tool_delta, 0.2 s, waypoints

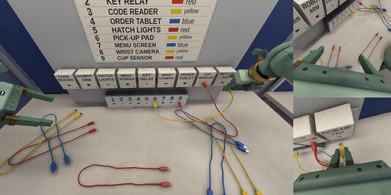R 370 308 382, -4 86 50, 100 2 5, 16. L -334 288 237, 55 77 32, 50 0 -87, 110. Base. Head -3 44. Camera 503, 0 70 72, 100 0 0

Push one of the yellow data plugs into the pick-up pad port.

R510501507500500500484 L500500500 B500500500
